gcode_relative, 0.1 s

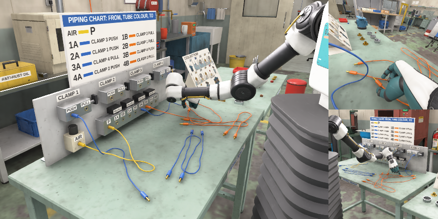R 357 -605 35, 8 -46 -88, -98 -17 0, 16, tips 15 25 124, 15 68 125, 7 44 75, -10 40 66, -21 39 60. Base. Camera 486 638 528, 0 -92 -38, -100 0 1

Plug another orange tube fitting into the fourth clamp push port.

G91 G1 X1.3 Y3.4 Z-3.3 A0.0 B0.0 C0.0 S16.5
